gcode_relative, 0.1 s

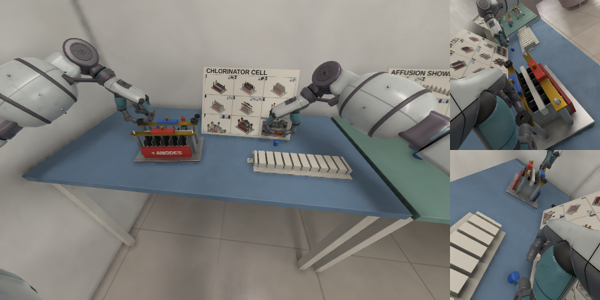R 834 16 56, 1 0 -100, -20 98 0, 19, tips 25 31 133, 25 86 135, 9 54 93. L 627 538 113, 0 -1 -100, -39 92 -1, 11, tips 26 -36 133, 26 -79 135, 9 -55 79. Camera 256 31 422, 71 28 -65, 37 -93 0

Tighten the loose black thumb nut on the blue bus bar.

T2 G91 G1 X0.0 Y0.0 Z0.0 A0.0 B0.0 C-0.4 S0.0
